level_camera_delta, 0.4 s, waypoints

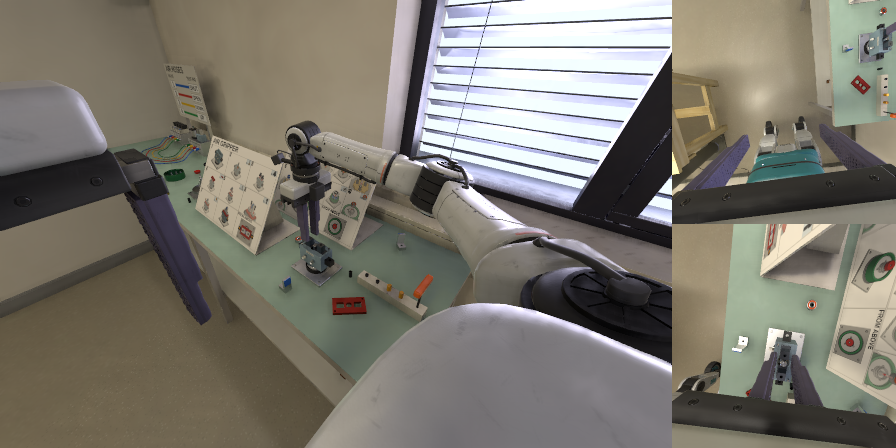R -72 419 553, -1 100 0, 64 0 77, 26. L -163 179 81, 0 100 0, 64 0 77, 128. Base. Head -50 35. Camera 542, 0 57 82, 100 0 0

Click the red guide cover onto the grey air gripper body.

R565498409500448499538 L500500500
